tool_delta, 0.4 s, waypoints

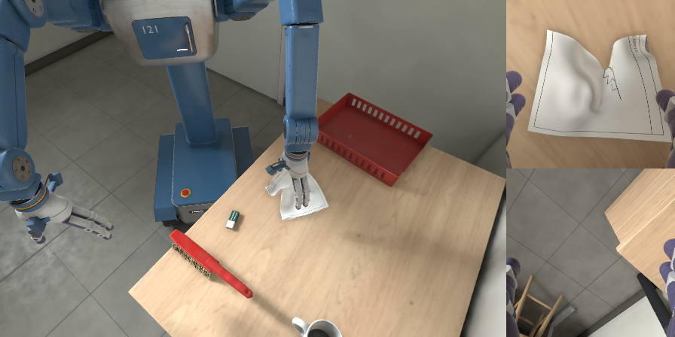R -418 601 275, 1 100 -2, 99 0 13, 126, tips 0 -75 146, 12 74 147, -12 74 147. L 98 708 476, -1 100 1, -40 -1 92, 123, tips 0 70 145, 12 -70 147, -12 -70 147. Camera 799, -1 80 61, 100 2 0

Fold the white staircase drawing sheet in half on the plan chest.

R500501500500500500500 L443513507496500498493t500497500i500505501m500504500
